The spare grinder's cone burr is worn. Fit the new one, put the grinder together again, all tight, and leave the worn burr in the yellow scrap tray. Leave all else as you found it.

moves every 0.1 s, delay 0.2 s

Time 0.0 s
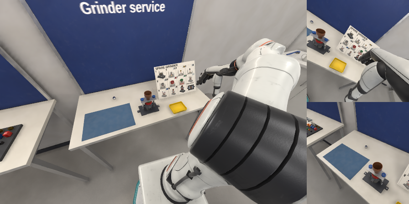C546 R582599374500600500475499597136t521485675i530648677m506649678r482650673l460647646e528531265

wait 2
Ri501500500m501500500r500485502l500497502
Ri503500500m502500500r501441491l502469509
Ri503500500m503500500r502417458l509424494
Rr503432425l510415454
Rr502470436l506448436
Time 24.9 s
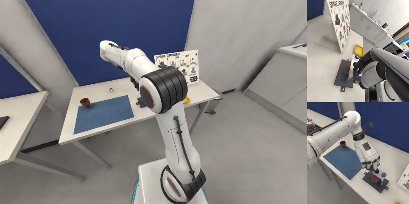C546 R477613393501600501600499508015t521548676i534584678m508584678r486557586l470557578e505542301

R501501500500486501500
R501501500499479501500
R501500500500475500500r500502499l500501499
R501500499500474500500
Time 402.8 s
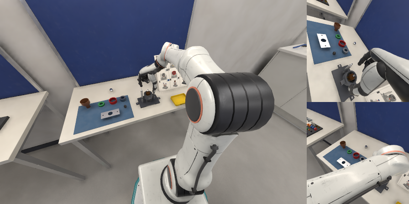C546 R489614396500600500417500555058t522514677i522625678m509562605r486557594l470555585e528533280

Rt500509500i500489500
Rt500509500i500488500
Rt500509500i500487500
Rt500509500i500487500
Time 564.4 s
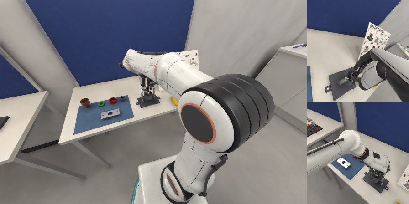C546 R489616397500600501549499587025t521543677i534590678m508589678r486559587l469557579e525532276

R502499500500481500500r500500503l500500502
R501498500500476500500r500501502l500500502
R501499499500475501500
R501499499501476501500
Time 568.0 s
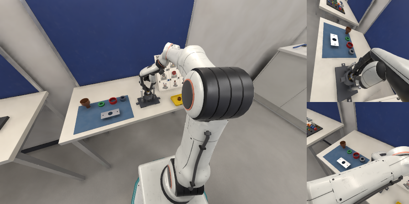C546 R489616396499600499407499536010t521550677i534579678m509582678r486557592l470556584e528534288

R500499500501525500500t504532487i497485494m499483492r500500496l501501496
R500499500501524500500t504536485i497484493m498482491r500501496
R500499500501522499500t505539483i496482492m498480490r500501496l500501497
R500499500501520499500r500501496l500501497
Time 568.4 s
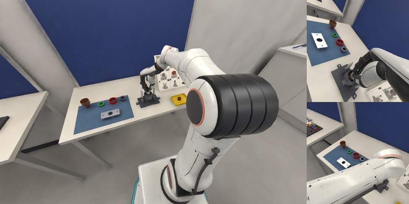C546 R489617396499600499425500566008t521551677i534579678m509582678r486557587l470557578e528533279

R500498500501519499500m500481491r500501496l500501497
R501498500501518500500r499501497l500501497
R500498500501517500500
R500498500500516499500t503539483r499502498l500501498
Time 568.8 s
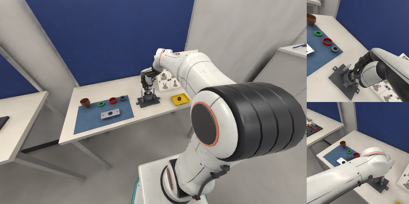C546 R489617396499600500445500584007t522552677i534579677m508581678r486558583l470558575e529532272

R500498500500516499500
R500498500500516500500
R501498500500516500500
R501498500500517499500
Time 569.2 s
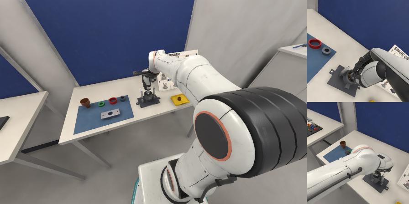C546 R489617396499600500471499596008t522552677i534579677m509582678r485560580l469559572e529532268

R500498500500517499500
R500498500500519500500
R500498500500521500500
R500498500500523500500
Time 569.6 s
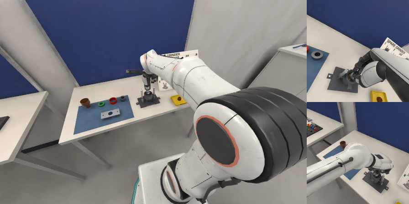C546 R489617396499600501497499600008t522552677i534579677m509582678r485560580l469559572e530532267

R500498500499525500500
R500498500499525499500
R500499500500521499500
R501499500500515500500
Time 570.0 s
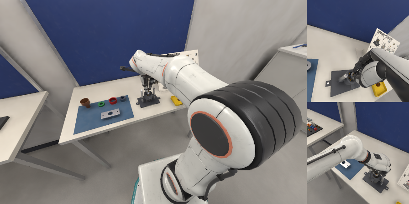C546 R488616396499600501532499595007t522552677i534579677m509582678r485560580l469559572e528532271

R501499500499508500500
hold
hold
Rt502530489i497487495m499485493
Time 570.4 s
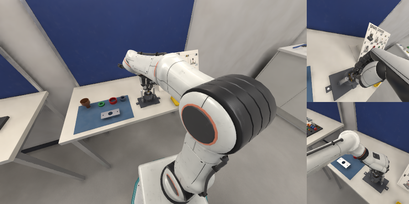C546 R488617396500600502549498587007t522552677i534579677m509582678r485560580l469559572e526532275

Rt500510497i499495499m499495498
Rt500499500i500501500m500501500
Rt500499500i500501500
R501499499t500499500i500502500m500502500
Rt500499500i500502500m500502500
Rt500495499i500506499m500505499r500499502l500499502
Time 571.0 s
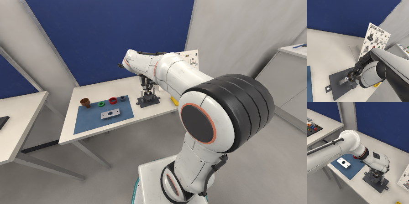C546 R488616397500600501549499587012t522549677i534581678m509584679r485560580l469559572e525532276

Rt500494499i500507500m500506499r500498506
Rt500496500m500504500r500499505l501497507
Rt500499500m500501500r500498509l501498504
Rl502497505
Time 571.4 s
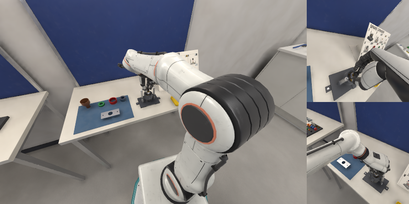C546 R488616397500600501549499587021t522544676i534587677m509588678r486559582l469558574e525532275

R501499499500495500500r500499506l501498504
R501499499500488500500
R501499499500480500500r500500502l500500502
R501499499500475501500l500501502
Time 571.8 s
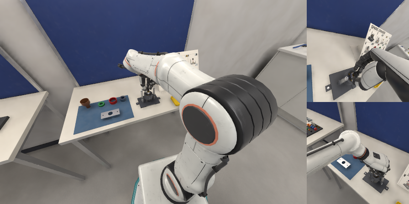C546 R488616396500600501544499590024t522543676i534589678m509590678r486557592l470554581e526532275

R501499500500474501500r500500501
R502498500501477501500l500501502
R502498500501479501500
R502498499501480501500
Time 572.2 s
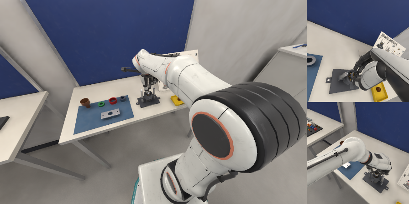C546 R488617396500600500510500599024t522543676i534589678m509590678r486557594l470555583e529532270

R501499499500482501500
R501499499500483501500
R501499500500484501500
R502499500501484501500
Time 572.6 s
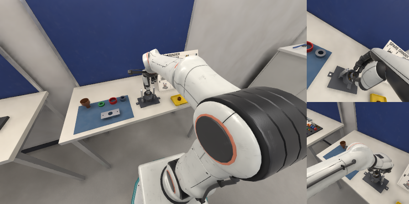C546 R488616396500600500481500598024t522543676i534589678m509590678r486557594l469556584e530532268

R501499500500484501500
R501499499500484501500
R501500500500483500500
R501499500500482500500
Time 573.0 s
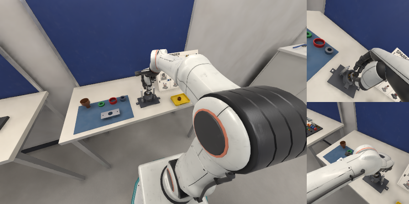C546 R488616396500600500458500591024t522543676i534589678m509590678r486557594l469556584e529532269

R501499500500481501500
R501500499500481501500
R501500499499479501500
R501500500499477501500
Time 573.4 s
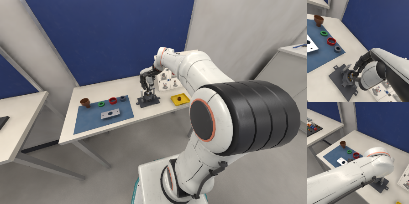C546 R489616396500600501434499575024t522543676i534589678m509590678r486557594l469556584e529532273

R501500500499476501500
R501500500499476500500
R501499499499479500500
R501500499499484501500
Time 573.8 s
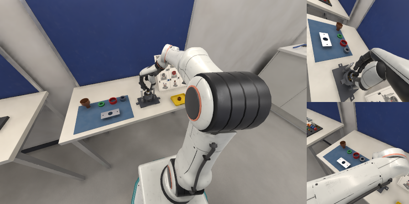C546 R489616396500600501412499548024t522543676i534589678m509590678r486557594l469556584e528533281

R501500499499492501500
R501500500499498500500
hold
hold
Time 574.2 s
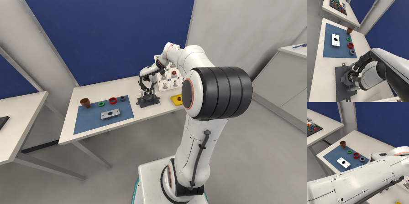C546 R489616396499600500405499530024t522543676i534589678m509590678r486557594l469556584e528534289

Rt500502500i500498500m500497500
Rt500504500i500495500m500495500
Rm500495500
Rt500504500i500495500m500495500
Rt500503500i500495500m500495500
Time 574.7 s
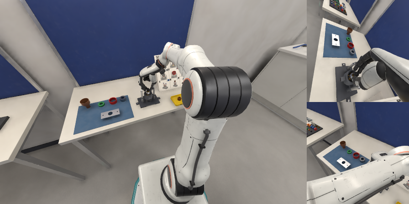C546 R489616396499600500405499531020t522545676i534587678m509587678r486557594l469556584e528535289

Rt500499500i500495500m500495500
R500499499500501500500i500495500m500500499
R500500499500505500500t500509498i499496499m499495498
R501500499500511500500t502528491i497489495m499487494r500501496l501500497
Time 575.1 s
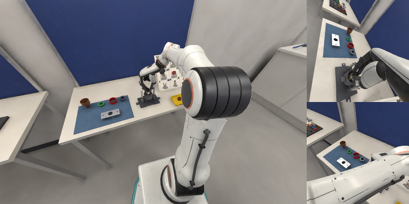C546 R489616396499600500405499531013t522547677i534580678m509582679r486557594l469556584e528535289

R501499499500519500500t504536486i496486493m499483492r500500496l501501496
R500498499501524500500t504536485i497485493m499483491r500500496
R500498499501525500500t505539482i496482492m498481490r500500496l501501496
R500498499501524500500t505543480i496480491m498479489r500500496
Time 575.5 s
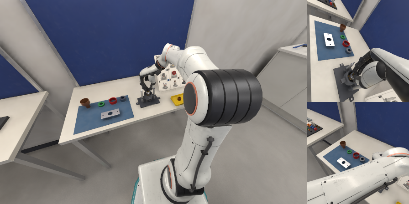C546 R489616396499600499413500550008t522550676i533579677m509581678r486557590l470556581e528534285

R500498499501523500500t505544479i495479491m499478489r500501496l500501497
R500498499501521499500r500501496l500501497
R500498499501519499500r500501496l500501497
R500498499500518500500
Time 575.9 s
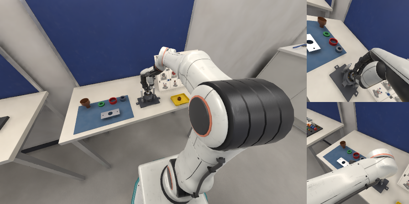C546 R489616396499600500437499577007t522551676i533579677m509581678r486558585l470558577e529532275

R500498499500517500500m498477488r500501497l500501497
R500498499500517499500
R500498499500516499500
R499498499500516500500m495476487r499502498
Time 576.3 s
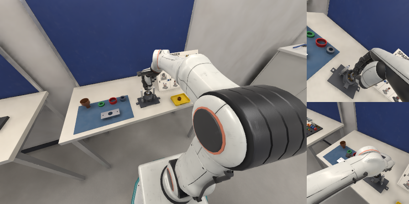C546 R489616396499600500457499590008t522551676i533579678m511582678r486558582l470558574e529532269

R499498499500517500500
R500498499500517500500
R500498499500517500500t508544479i496480491m492473486r500501499
R501498500500518499500
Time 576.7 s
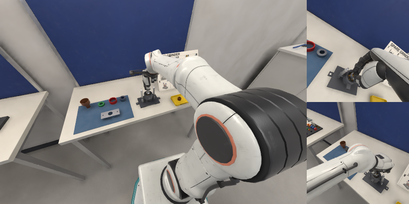C546 R488616396499600501484499599008t519551676i533578677m515584678r486560580l469559572e530532267

R501498499499521499500
R500498499499523500500t511544479i495483492m492471485
R501498499500525500500
R501498499500525500500t513544479
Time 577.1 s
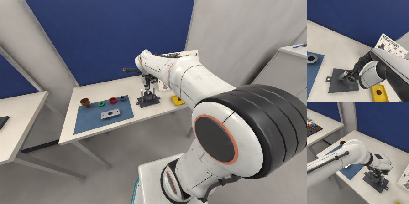C546 R488616396500600501513499599008t518551675i534576677m515584679r486561579l469559572e529532268

R501498501500522499500i495481491m501477487
R501497501499516499500m502480488
R501497501499508500500t508542480i494480491
hold
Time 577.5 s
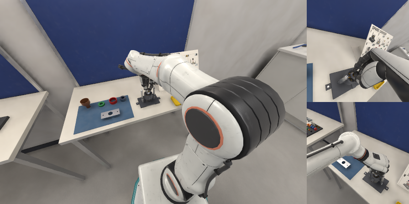C546 R489617396500600501546499589004t519553675i536578677m508580677r486561579l469559572e527532273

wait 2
Rt508531487i496484493m503484492
Rt503511497i499494498m501495498
Rt500499500i500501500m499500500
Rm499501500
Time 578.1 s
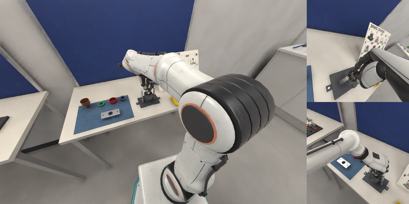C546 R488617396500600501549499587004t516554675i534578677m505579677r486561579l469559572e526532275

Rt500499499i499502500m500502499
Rt500500499i499502499m500503499
R502499499500500500500t501496500i500506500m500507500r500499502l500499502
Rt504495500i500508500m501510501r500496504
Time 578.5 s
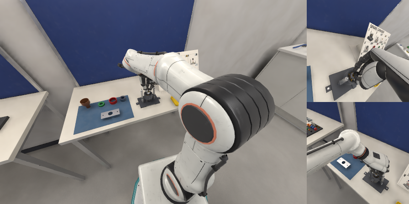C546 R488616396500600501549499587010t516550675i534581678m504580677r486561579l469559572e525532275

R501500499t506494501i500508501m503511502r500498508l501497507
Rt504497502i500503501m504509502r500499506l501498505
R500500500500499500500t501499501m504501501r500500504
R500499499500494500500i500499500m502496500r500500503l500500502
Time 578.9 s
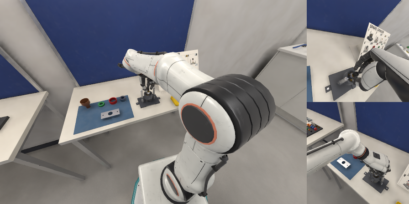C546 R488616396500600501549499587026t521543676i534590678m506592678r486558586l469556577e525532275

R501499499500488500500t500501500r500500503l500500502
R501499499500481500500r500500503l500500502
R501499499500476501500r500500503l501500502
R501499499500475501500r500500503l501500502
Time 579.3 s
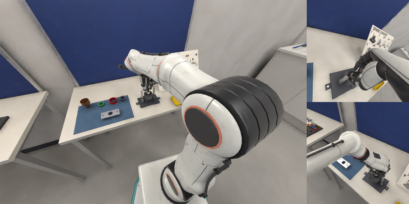C546 R488616396500600501538499593024t521544677i534589678m509589678r486558590l469556581e526532274

R502498499500476501500r500500503l500500503
R502499500501478501500l500500502
R502499500501480501500l500499502
R502499499501482501500
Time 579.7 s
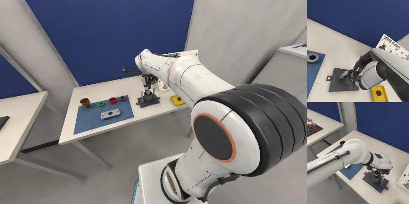C546 R488616396500600500502500600024t521544677i534589678m509589678r486557594l469556584e529532269

R501498500500483501500
R501499500500484501500
R501499501500484501500
R501499500500484501500
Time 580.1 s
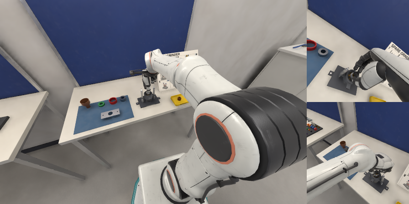C546 R488616396500600500475500597024t521544677i534589678m509589678r486557594l470555585e530532268

R501499499500484501500
R501499499500483501500
R501499499500483501500
R501499500500481501500
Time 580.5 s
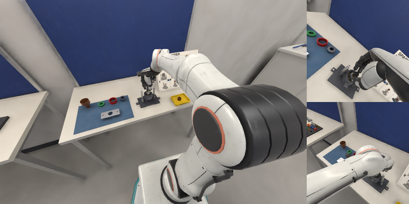C546 R489616396500600500455500589024t521544677i534589678m509589678r486557594l470555585e529532270

R501499500500480501500
R501499500500479501500
R501500499499477500500
R501500499499475500500
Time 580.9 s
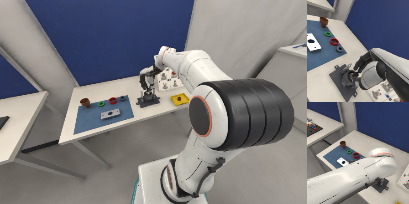C546 R489616396500600501429499570024t521544677i534589678m509589678r486557594l470555585e529532274

R501500500499475501500
R501500500499480501500
R501500500499485500500
R501500499499492500500
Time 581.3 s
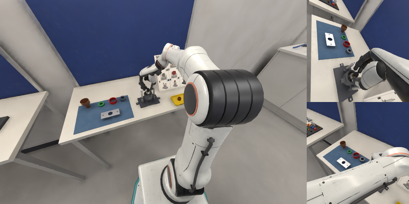C546 R489616396499600501410499543024t521544677i534589678m509589678r486557594l470555585e528533284

hold
hold
hold
Rt500505500i500495500m500495500
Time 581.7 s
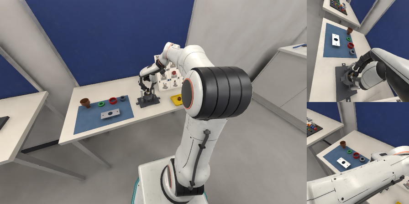C546 R489616396499600500405499530024t521544677i534589678m509589678r486557594l470555585e528535289

hold
Rt500505500i500494500m500495500
Rt500505500i500494500m500495500
Rt501500500i500494500m500495500
Ri500494500m500500499
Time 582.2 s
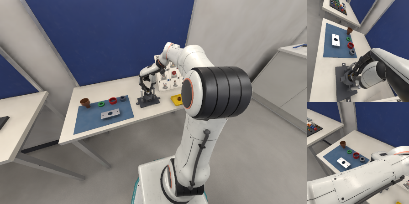C546 R489616396499600500405499530016t521548677i534585678m509585678r486557594l470555585e528535289

R500499499500502500500t501511497i499496498m500495498r500500499l501500499
R501500499500507500500t503530490i497489495m499487494r500500496l501501497
R501499499500512500500t504538485i496485493m499483492l501501496
R500499499500517500500r500500496l501501496
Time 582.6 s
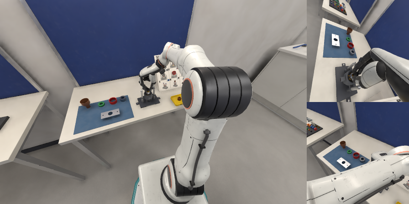C546 R489616396499600500405499532011t521548677i534579679m509583678r486557594l470555585e528534289

R499499500501521500500m499483492r500500496l501501496
R500499500501521500500t507539483i496483493m499480490r500500496
R500498500501520500500t508543480i496482492m499478489r500501496l500500497
R500498501501519500500t510547477i496480491m499476487r500501496l500500497
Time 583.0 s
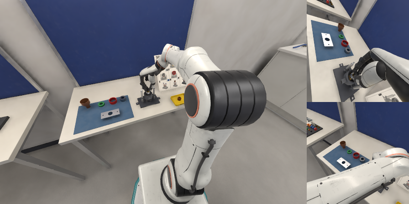C546 R489616396499600499415500553008t519551676i533578677m508582678r486557589l471556580e528533282

R500498501501516500500m498475487r500501496l500501497
R500498502501512500500i496482492r499501496l500501497
R500497502501507499500t514546477r499501497l500501497
Rt511544478i495482491m506486492r499501497l500501498
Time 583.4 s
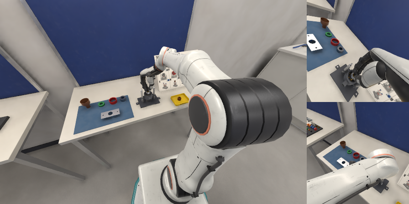C546 R489617395499600499433500574005t516553676i534575677m507582678r486558584l470557576e529532275

R499497503501501500500
Rr500502499l500501499
hold
Rt507538482i491481492m499486492r500501500l500500501
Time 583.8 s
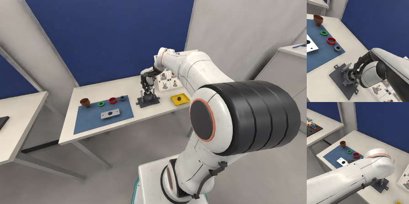C546 R490617396500600500438500578001t519555675i538578677m507576676r486559580l469559573e529532273

Rt504519493i493491496m500496497r500497504l502497503
Rt502496500i497504499m501509501r500497509l501498506
Rt502488502i497511501m501514503r500498512l501498507
Rt502486502i497511501m501515503l500499505
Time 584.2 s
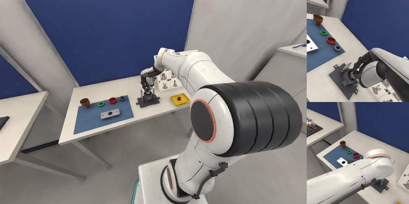C546 R489617396500600501438499578001t519555675i537579678m507576676r486559581l469558574e528532273

Rt502490501i498508501m502510502
Rt501496500i499502500m501502500r500500502l500500502
Rt500501500i500499500m501499500l500500502
Rl500500503
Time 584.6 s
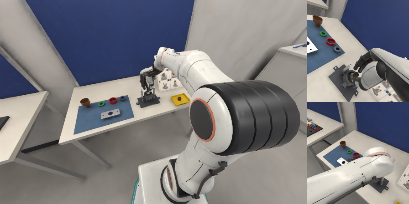C546 R489616396499600500438499579028t521542677i534591678m508592678r486557593l469556581e529532273

Rm500499500
Rl501500502
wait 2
R501494499
R501487499t500499500i500501500m500501500
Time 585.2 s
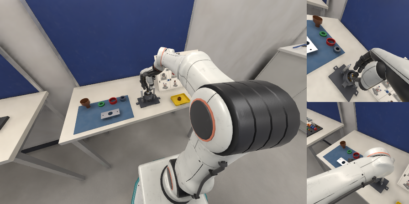C546 R489616396499600500438499579027t521542677i534590678m509591678r486557594l470556584e529532273

R500479499
R497475499t500498500i500502500m500502500
R486477500500502500500t500497500i500504500m500503500
R475483500500504500500t500498500i500502500m500502500
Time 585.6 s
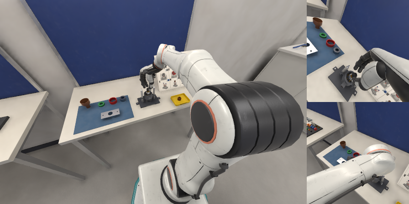C546 R489611396499600501438499579028t521542677i534591678m509591678r486557594l470556585e529532272

R467492501500505500500t500495500i500505500m500505500
R465499502500506500500t500498500i500501500m500502500
R464504502500506500500t500494500i500506500m500506500
R464505502500506500500t500498500i500502500m500501500
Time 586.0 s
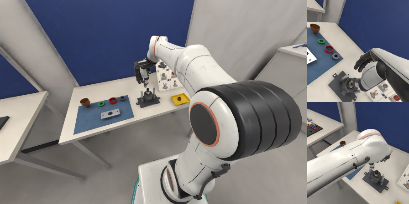C546 R481604396499600500441499581033t521539677i534594678m509594678r486557594l470556585e528532273

R465504502501506501500t500494500i500507500m500506500
R466504501501506501500t500499500i500501500m500501500
R466503500501506501500t500494500i500506500m500506500
R466505500500506500500t500498500i500501500m500501500
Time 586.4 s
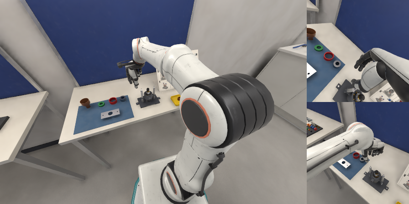C546 R463606398500600500450500587044t521534677i534600678m509599678r486557594l470556585e525533277

R468510500501505500500t500493500i500506500m500506500
R471518500501505501500t500499500i500501500m500501500
R475524500500505501500t501495500i500504500m500505500
R480527500500504501500t501499500i500501500m500501500
